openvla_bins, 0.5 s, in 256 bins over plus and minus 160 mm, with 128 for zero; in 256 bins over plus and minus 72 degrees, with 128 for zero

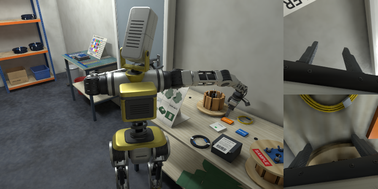R 654 128 1482, -13 81 57, -66 36 -66, 100. L 121 -223 1419, 79 -30 54, -52 -79 32, 62. Base. Camera 1620, -2 -89 -46

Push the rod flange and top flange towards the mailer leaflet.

122 126 133 128 128 128 230 128 128 128 128 128 128 145 128 128 128
